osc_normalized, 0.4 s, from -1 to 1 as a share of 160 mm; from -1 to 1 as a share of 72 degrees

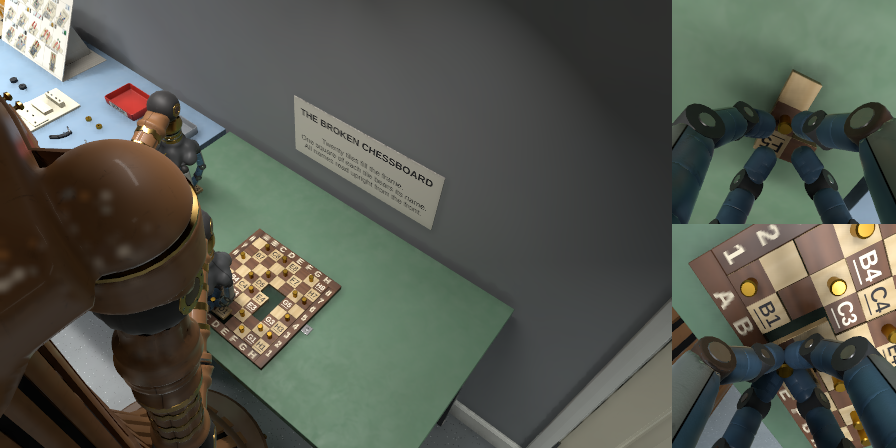R 319 44 64, 0 0 -100, 31 -95 0, 7, tips 0 -13 178, 14 0 178, 0 14 179, -13 0 178. L 538 409 57, 0 0 -100, -94 33 0, 26, tips 0 23 179, 23 0 179, 0 -23 179, -23 0 179. Base. Camera -51 -607 1202, 51 39 -77, 63 -77 3

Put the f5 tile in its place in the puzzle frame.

[0.002, -0.001, -0.131, -0.001, 0.002, -0.024, 1.00, 0.000, 0.000, 0.000, -0.001, 0.007, 0.001, 0.000, 0.000, 0.000, -0.004, 0.001, 0.007, 0.005, 0.002, -0.155, 0.000, 0.002, 0.005, 0.89, 0.000, -0.052, 0.003, -0.055, 0.001, 0.002, 0.000, 0.059, 0.007, 0.060, 0.000, 0.007, 0.000, 0.000, 0.000]
